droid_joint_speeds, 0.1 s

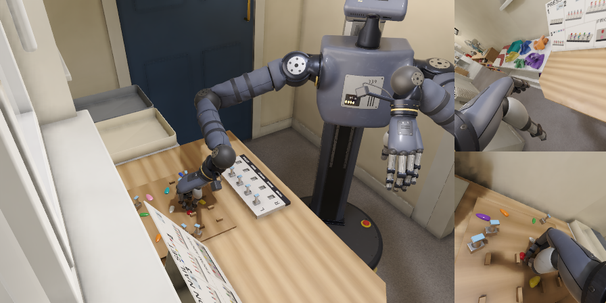R joints 38 68 -46 100 33 -98 103, 491 -520 24, 2 -5 -100, 18 -98 5, 0, tips 16 41 123, 16 54 124, 7 44 66, -10 41 58, -21 41 53. L joints 82 15 -55 105 49 -115 66, 527 24 277, 0 0 -100, -100 0 0, 96, tips 15 12 123, 21 -106 124, 4 -106 125, -13 -107 122, -28 -104 102. Torso joints 630. Base. Camera 1306 -228 873, -79 -16 -59, -18 98 -2

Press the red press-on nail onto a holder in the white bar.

[-0.01, -0.02, 0.00, 0.00, 0.00, -0.04, 0.05, 1.00, 0.000, 0.000, 0.000, 0.000, 0.000, 0.000, 0.000, 0.011, 0.006, 0.001, 0.010, 0.008, 0.000, 0.000, 0.000, 0.00, 0.00, 0.00, 0.00, 0.00, 0.00, 0.00, 0.00, 0.000, 0.000, 0.000, 0.000, 0.000, 0.000, 0.000, 0.000, 0.000, 0.000, 0.000, 0.000, 0.000, 0.000, 0.000, 0.000, 0.000, 0.000, 0.00]
